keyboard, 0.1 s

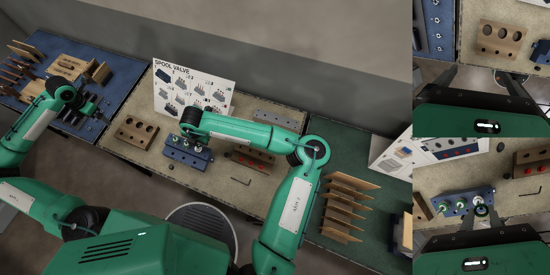R -83 759 304, 1 100 1, 92 0 -40, 33. L -531 711 411, 0 100 0, 91 0 -40, 110. Base. Camera 942, -6 92 39, 100 7 0

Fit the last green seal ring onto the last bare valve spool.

R> a2 f12 s1 x33
